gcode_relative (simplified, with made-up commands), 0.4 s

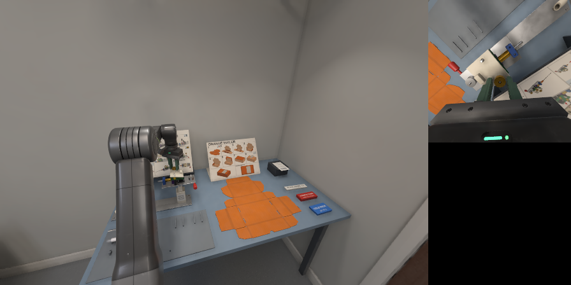R 602 -324 239, 0 0 -100, 85 53 0, 31. Camera -96 -60 707, 71 -58 -40, -63 -78 0

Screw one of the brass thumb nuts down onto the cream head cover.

G91 G1 X0.3 Y-0.3 Z-0.1 A0.0 B0.0 C0.0 S0.1
